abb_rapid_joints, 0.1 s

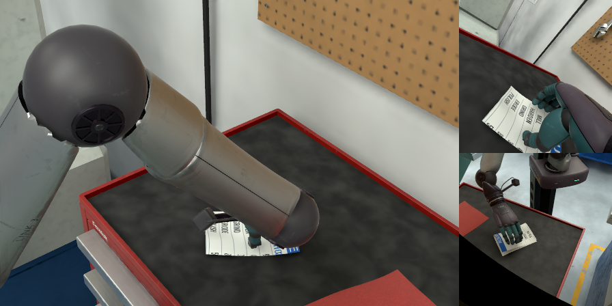R joints 77 37 19 104 62 47 -125, 415 -324 24, 27 7 -96, 93 25 28, 51, tips 15 15 124, 21 81 125, 4 81 125, -13 81 122, -28 84 109. Torso joints 719. Camera -317 -375 720, 79 9 -60, 12 -99 1
MoveAbsJ [77.3,37.1,18.8,104.2,62.2,47.0,-125.5], vmax, fine, tool0;
g_MoveTo 51.2;
Set_thumb [15.0,14.8,124.0];
Set_index [21.0,80.8,125.4];
Set_middle [4.3,81.2,125.1];
Set_ring [-12.8,81.4,122.0];
Set_little [-27.7,83.5,109.4];
Set_torso [719.3];

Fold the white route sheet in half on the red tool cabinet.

MoveAbsJ [77.9,38.2,19.2,104.3,63.0,46.9,-127.0], vmax, fine, tool0;
g_MoveTo 62.7;
Set_thumb [14.9,3.4,124.8];
Set_index [21.0,80.7,126.0];
Set_middle [4.3,80.9,125.7];
Set_ring [-12.7,81.7,121.8];
Set_little [-27.7,83.8,109.4];
